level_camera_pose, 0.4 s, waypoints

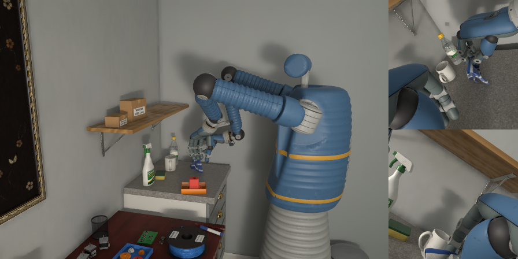R 28 629 2114, -54 83 15, -79 -56 22, 0, tips 27 65 196, 37 88 200, 8 84 198, -22 82 194. L 57 571 1841, 0 100 0, 57 0 -82, 41, tips 27 -41 198, 37 -108 199, 7 -108 199, -22 -109 194. Camera 1637, 0 21 98, 100 0 0
R507657779446583515421444522000t500500500i500500500m500500500r500500500 L514643710500600500557500418041t500500500i500500500m500500500r500500500

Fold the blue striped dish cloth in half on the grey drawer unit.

R508657781446583515420444522000t503518493i499486495m500495498 Lt500499500
